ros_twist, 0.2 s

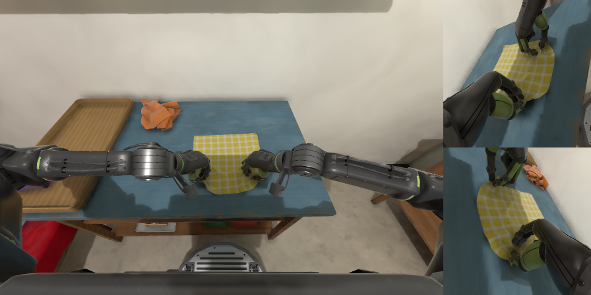R 381 -110 773, 3 3 -100, 65 76 5, 14, tips 16 36 121, 23 65 124, 6 65 123, -10 40 60, -20 39 55. L 356 71 804, 0 0 -100, -75 66 0, 0, tips 16 -42 123, 24 -55 125, 6 -55 124, -10 -43 56, -22 -42 51. Base. Head 0 51. Camera 97 0 1291, 62 0 -78, 0 -100 0

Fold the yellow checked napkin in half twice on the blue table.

right_twist: {linear: {x: -0.003, y: -0.003, z: 0.000}, angular: {x: 0.02, y: -0.02, z: -0.02}}
right_gripper: {position: 0.007}
right_thumb: {thumb_x: -0.002, thumb_y: 0.006, thumb_z: 0.001}
right_index: {index_x: -0.002, index_y: -0.011, index_z: 0.001}
right_middle: {middle_x: 0.000, middle_y: -0.010, middle_z: 0.000}
right_ring: {ring_x: 0.000, ring_y: 0.003, ring_z: -0.006}
right_little: {little_x: -0.003, little_y: 0.000, little_z: -0.008}
left_twist: {linear: {x: 0.000, y: 0.000, z: 0.000}, angular: {x: 0.00, y: 0.00, z: 0.00}}
left_gripper: {position: 0.000}
left_thumb: {thumb_x: 0.000, thumb_y: 0.000, thumb_z: 0.000}
left_index: {index_x: 0.000, index_y: 0.000, index_z: 0.000}
left_middle: {middle_x: 0.000, middle_y: 0.000, middle_z: 0.000}
left_ring: {ring_x: 0.000, ring_y: 0.000, ring_z: 0.000}
left_little: {little_x: 0.000, little_y: 0.000, little_z: 0.000}
cmd_vel: {linear: {x: 0.000, y: 0.000}, angular: {z: 0.00}}
head: {pan: 0.00, tilt: 0.00}
